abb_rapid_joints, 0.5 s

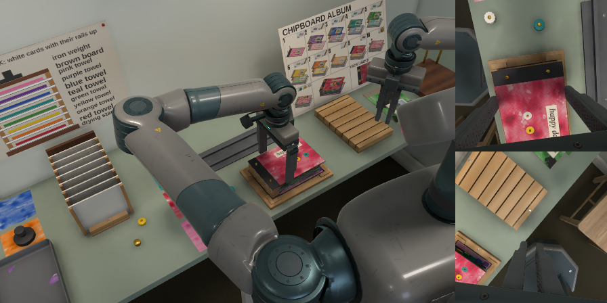R joints 95 53 -85 124 -82 95 -60, 492 -252 166, -1 1 -100, -74 -67 0, 16. L joints 95 24 -100 112 -89 81 9, 525 53 76, 0 0 -100, 98 19 0, 120. Torso joints 626. Camera -182 380 966, 66 -18 -73, -33 -94 -7
T_ROB_R: MoveAbsJ [95.1,52.8,-85.2,124.2,-82.1,95.3,-60.0], vmax, fine, tool0;
T_ROB_R: g_MoveTo 15.8;
T_ROB_L: MoveAbsJ [94.8,23.9,-100.2,112.1,-89.3,80.9,9.0], vmax, fine, tool0;
T_ROB_L: g_MoveTo 119.6;
Set_torso [626.5];

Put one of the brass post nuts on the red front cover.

T_ROB_R: MoveAbsJ [95.1,52.8,-85.2,124.3,-82.2,95.3,-59.9], vmax, fine, tool0;
T_ROB_L: MoveAbsJ [98.4,36.9,-99.5,119.8,-86.4,82.7,22.2], vmax, fine, tool0;
T_ROB_L: g_MoveTo 31.8;
